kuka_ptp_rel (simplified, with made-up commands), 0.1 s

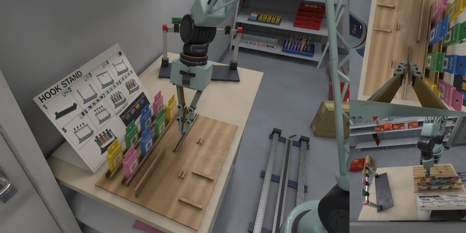R joints 28 22 126 17 39 -132, 537 -204 921, 1 21 -98, 100 0 0, 3. Torso joints 10. Base. Camera 293 427 1529, 31 -70 -64, -91 -42 1

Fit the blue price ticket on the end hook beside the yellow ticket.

PTP_REL {A1 0.74, A2 -0.35, A3 -0.91, A4 -0.37, A5 1.35, A6 0.03}
GRIP(0.0)
